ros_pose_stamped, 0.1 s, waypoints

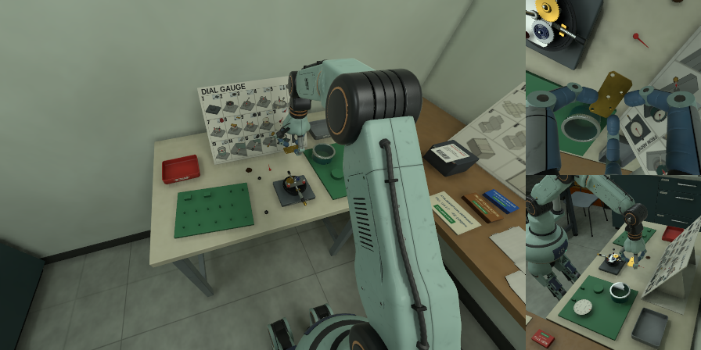R 590 -100 99, 1 0 -100, 100 0 1, 37, tips 0 -31 133, 21 12 132, -22 13 133. Base. Head -17 50. Camera 48 187 649, 62 -19 -77, -29 -96 0
pose: {position: {x: 0.5896, y: -0.1002, z: 0.0992}, orientation: {x: 0.708, y: 0.706, z: 0.001, w: 0.002}}
gripper: {position: 0.0373}
thumb: {thumb_x: 0.0000, thumb_y: -0.0306, thumb_z: 0.1331}
index: {index_x: 0.0205, index_y: 0.0124, index_z: 0.1320}
middle: {middle_x: -0.0221, middle_y: 0.0126, middle_z: 0.1328}
base: {forward: 0.0000, left: 0.0000, turn_left: 0.000}
head: {pan: -0.297, tilt: 0.871}

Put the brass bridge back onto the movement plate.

pose: {position: {x: 0.4939, y: -0.0709, z: 0.1092}, orientation: {x: 0.707, y: 0.707, z: 0.000, w: 0.000}}
gripper: {position: 0.0222}
thumb: {thumb_x: 0.0000, thumb_y: -0.0259, thumb_z: 0.1311}
index: {index_x: 0.0190, index_y: 0.0105, index_z: 0.1311}
middle: {middle_x: -0.0190, middle_y: 0.0073, middle_z: 0.1306}
base: {forward: -0.0003, left: -0.0002, turn_left: 0.000}
head: {pan: -0.298, tilt: 0.867}
